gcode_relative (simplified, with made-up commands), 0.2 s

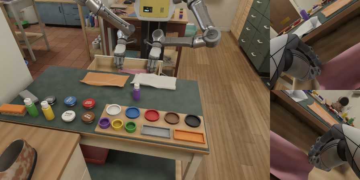R 515 -182 758, 24 -3 -97, 97 -6 24, 0, tips 18 46 133, 25 59 135, 7 58 135, -11 54 132. L 522 18 758, 26 -8 -96, -96 2 -27, 0, tips 18 -45 133, 25 -61 135, 7 -60 135, -11 -55 132. Base. Camera 1506 62 1376, -77 -11 -63, -15 99 0

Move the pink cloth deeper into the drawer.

T1 G91 G1 X4.0 Y-0.3 Z-11.9 A-0.5 B-2.0 C-0.4 S0.4
T2 G91 G1 X4.8 Y-0.3 Z-11.4 A0.1 B-2.0 C-0.5 S0.0
